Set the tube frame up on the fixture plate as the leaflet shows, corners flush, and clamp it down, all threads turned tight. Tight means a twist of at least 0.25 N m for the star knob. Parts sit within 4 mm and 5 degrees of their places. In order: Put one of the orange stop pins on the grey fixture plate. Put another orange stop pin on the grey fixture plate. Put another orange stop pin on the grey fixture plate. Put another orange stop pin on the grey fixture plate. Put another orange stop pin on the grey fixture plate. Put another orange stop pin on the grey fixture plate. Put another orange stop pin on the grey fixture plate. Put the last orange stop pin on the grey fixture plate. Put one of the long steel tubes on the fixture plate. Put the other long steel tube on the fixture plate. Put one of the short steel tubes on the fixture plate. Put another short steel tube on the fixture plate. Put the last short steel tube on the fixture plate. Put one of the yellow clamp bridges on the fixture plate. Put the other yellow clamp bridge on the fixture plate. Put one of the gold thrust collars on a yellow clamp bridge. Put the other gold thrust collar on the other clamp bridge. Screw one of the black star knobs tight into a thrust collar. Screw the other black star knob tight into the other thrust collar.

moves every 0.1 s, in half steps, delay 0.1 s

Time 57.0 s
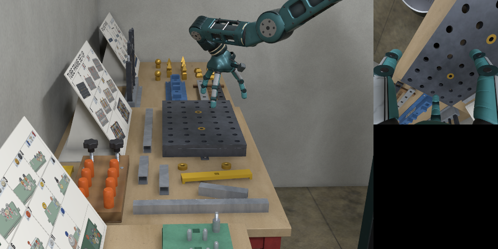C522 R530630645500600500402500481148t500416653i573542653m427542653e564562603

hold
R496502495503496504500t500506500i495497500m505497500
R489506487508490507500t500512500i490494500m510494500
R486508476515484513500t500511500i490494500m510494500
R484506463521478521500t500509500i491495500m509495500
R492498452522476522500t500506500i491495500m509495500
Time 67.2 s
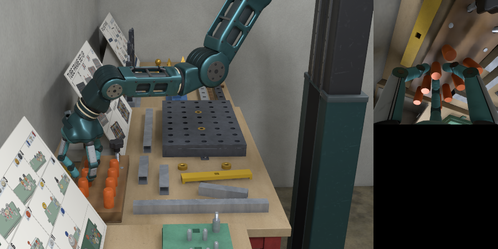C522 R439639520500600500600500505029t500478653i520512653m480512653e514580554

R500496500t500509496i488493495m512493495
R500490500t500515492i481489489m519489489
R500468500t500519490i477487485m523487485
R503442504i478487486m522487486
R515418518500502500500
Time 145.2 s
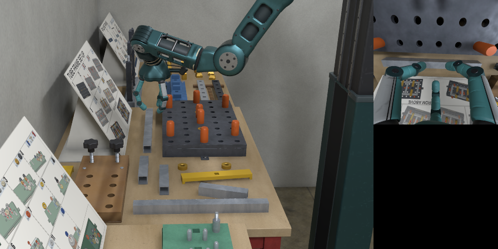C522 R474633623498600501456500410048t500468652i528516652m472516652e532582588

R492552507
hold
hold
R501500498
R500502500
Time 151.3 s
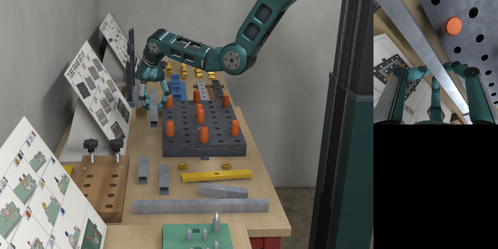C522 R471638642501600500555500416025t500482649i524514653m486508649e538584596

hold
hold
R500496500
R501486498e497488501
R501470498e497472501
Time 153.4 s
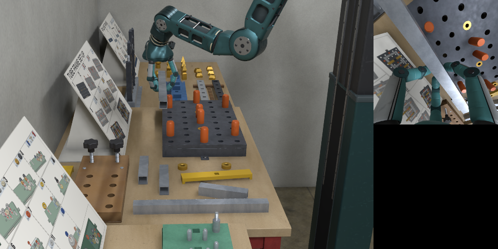C522 R480620635504600500554498416025t500482649i524514653m486508649e546573591

R546516466500500496500
R527526481
R511520492
hold
R500498500
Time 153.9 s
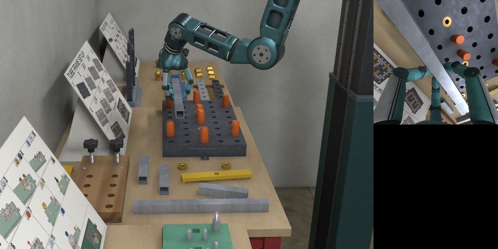C522 R491624628506600500554497416025t500482649i524514653m486508649e556577585

hold
hold
hold
R502514501500502500500
R503532502500504500500
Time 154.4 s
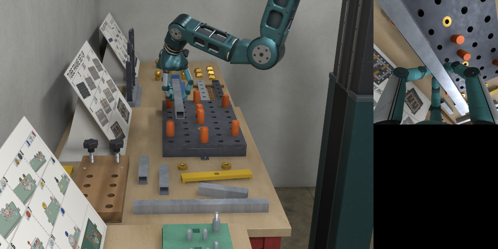C522 R491625628506600500554497416025t500482649i524514653m486508649e556577585

R506548501
R503550502
R503550499
R498544499
R494532499
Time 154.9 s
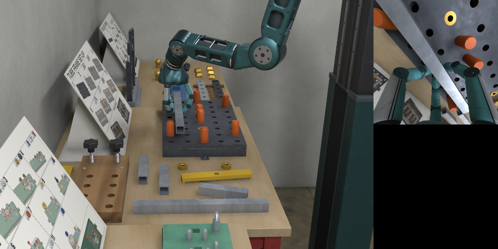C522 R492638628507600500552496415024t500482649i524514653m486508649e557577585

R491516500
R494504499
hold
hold
R500500500t500505497i479488489m510494493
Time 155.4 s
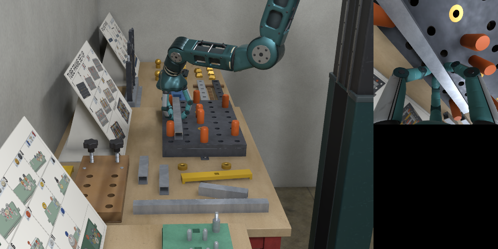C522 R491642628506600500552497415024t500483649i524514653m486508649e556577585

R500502500t500497501i489493495m501499499
R500500500t500488503i500500498m490506502
R500498500t500485504i504502500m486508504
R498496499t500485503i504503500m485509504
R498492499t500493501i504502500m491505502
R501472498t500498500i502501500m497502500
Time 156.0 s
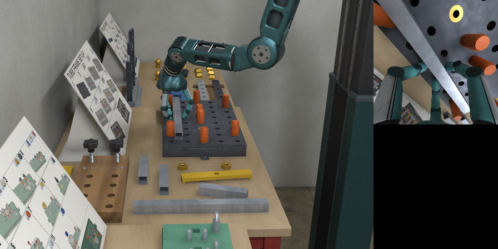C522 R490641628506600500552497415045t500468652i527516652m474515652e556577585

R502448492t500501500
R507436463499496502500i499500500
R513440432497492501500
R516456406498488499500
R517474397500488500500
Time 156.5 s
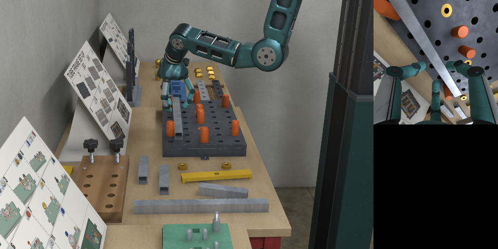C522 R492629621505600500555497416050t500467653i529517652m471517652e560578582

R516490410500490500500
R511498431497492501500
R509500434497492501500
R511500424497492501500
R515500403497488501500
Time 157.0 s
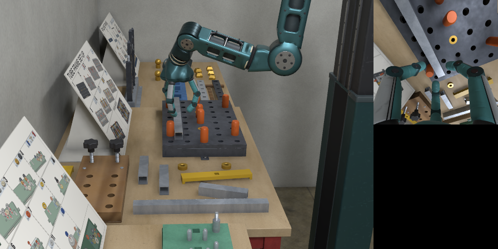C522 R495626599505600500562497422049t500467653i528516652m471517652e568579578

R518500386499486502500
R520500378499484502500
R521500377497484501500
R520500378497482501500
R520500378497482501500
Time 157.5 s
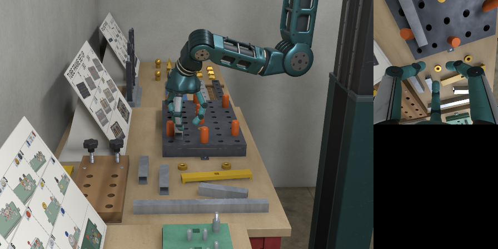C522 R500625571503600500571498430049t500467653i528516652m471517652e573579577

R518502377497482501500
R518502377497484501500
R518500377499484502500
R517502376499484502500
R518510377497484501500
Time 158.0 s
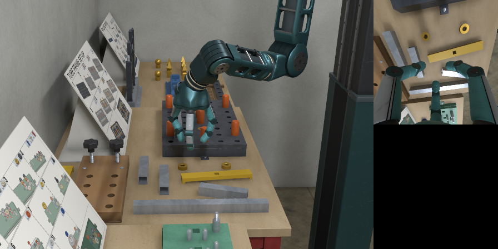C522 R505626542501600500580499441049t500467653i528516652m471517652e567578572

R519520380497486501500
R518540391498486499500
R513556407498488499500
R508564440498492499500
R504556472
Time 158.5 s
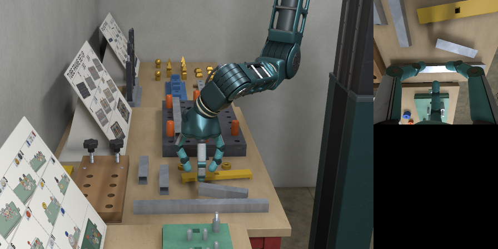C522 R510634510501600501588500453049t500467653i528516652m471517652e561575557

R501534494
R500512500
hold
hold
R500520500499500502500t500501500m501500500
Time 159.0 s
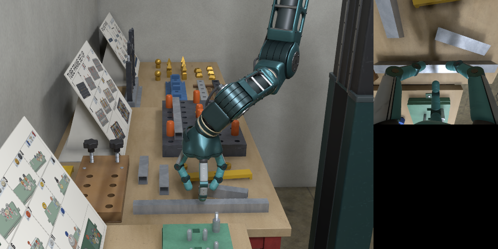C522 R510641506501600500589499454049t500467653i528516652m471517652e559574554

R499540502
R499548502
R498540499
R500524500
R500508500
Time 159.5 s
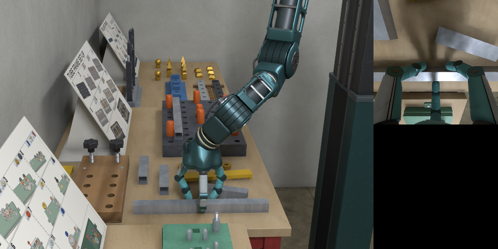C522 R510650506500600500589500454048t500468653i528516652m472516652e559574553

hold
hold
R500500500t500506500i495497500m505497500
R500502500t500511500i490494500m510495500
Rt500512500i490494500m510494500
Rt500505500i495497500m502499500
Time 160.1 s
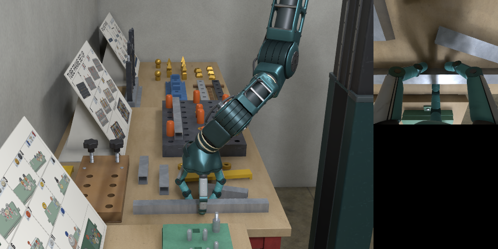C522 R510651506500600500589500454039t500473653i525514653m475514653e559574553

R499500502t500502498i497498498m506497497
Rt500507495i491495494m513492493
Rt500509495i489494493m517490491
R500498500t500510496i488493494m518489492
R501494498
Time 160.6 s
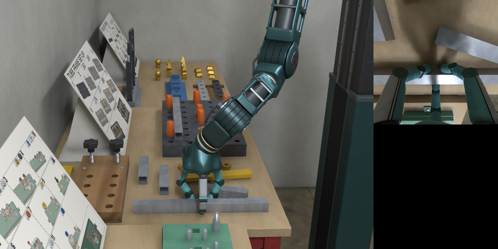C522 R510651507500600500589500454029t500479651i518510650m477513652e558574552

R501488498i490495496m518489492
R500470500t500508497i490494495m518490492
R498446503t500509496i489493494m520488490
R498416515500502500500t500510495i487492492m522487488
R498400533500506500500t500512494i485491491m525486487
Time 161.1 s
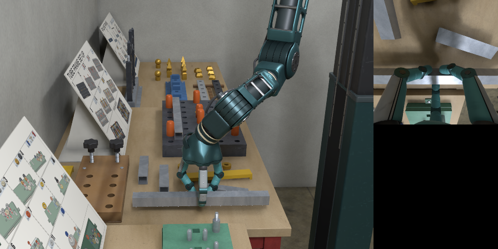C522 R510644507500600500589500454025t500483650i515509650m476514653e559575554

R496402560499512502500
R493416586500518500500t500510495i486492492
R492438604500524500500
R491460605501526503500
R492480592501524503500
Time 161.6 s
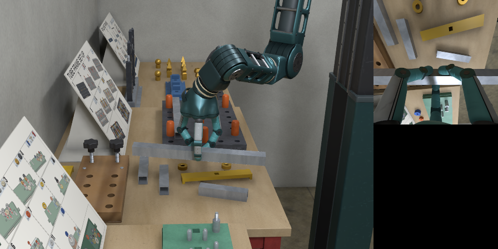C522 R509624523500600499582500443023t500485649i513508649m475514653e564577565

R492490571500520500500
R495496554500516500500
R498498549502516501500
R501500564501520503500
R502498586499526502500
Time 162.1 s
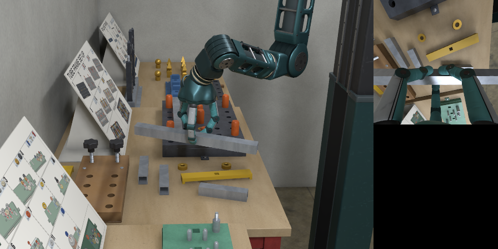C522 R507622543499600500570501428023t500485649i513507649m475514653e569579573

R510498609499534502500
R517496622499540502500
R525498627499546502500
R529498624501548503500
R533498622501550503500
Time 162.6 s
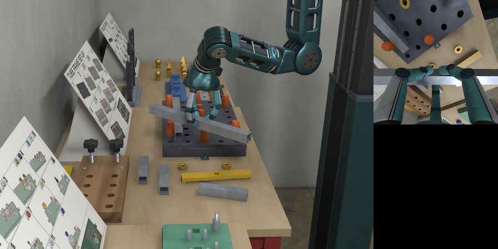C522 R511622573497600499542500409022t500485649i513507649m475514654e579579580

R537498622501554503500
R542498622499556502500
R545498619499556502500
R548498619499556502500
R549498617499556502500
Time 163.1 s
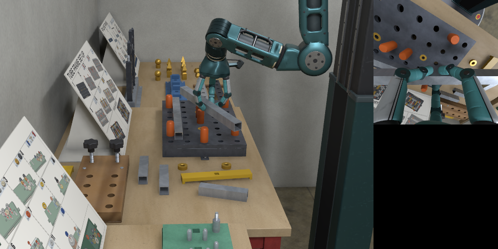C522 R521622604495600499495498400022t500485649i513507649m475514654e587578575

R548498610499550502500
R547500600500544500500
R536508575500534500500
R522516551500522500500
R509512525
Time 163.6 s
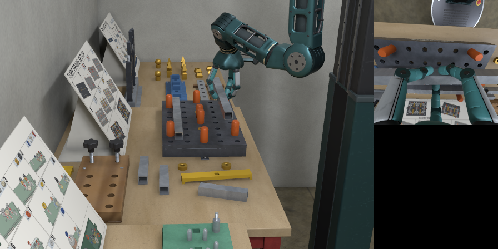C522 R532624628493600499457496410022t500485649i513507649m475514654e580578572

R502504508
R500498500
hold
R501500498
R499522497499500502500
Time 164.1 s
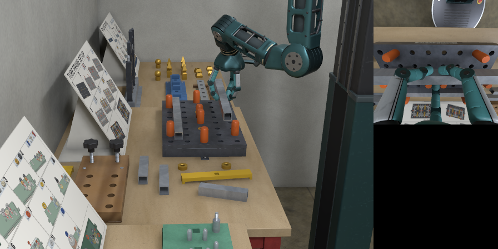C522 R533625630494600499455496411022t500485649i513507649m475514654e578579573

R499546497498498503500
R499562497
R501564498
R505550498
R509530500
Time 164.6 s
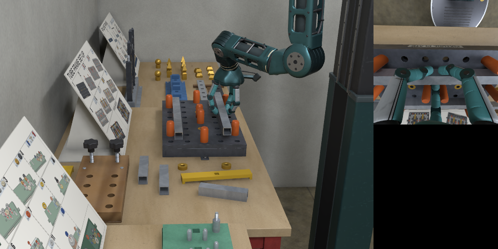C522 R533639630492600498456495410022t500485649i513507649m475514654e579578572

R506512501
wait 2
R501502498t500508496i489493493
R500504500t500502499i495497497m519489491
R500502500t500491502i506504502m506496496
Rt500483504i515509504m498501499
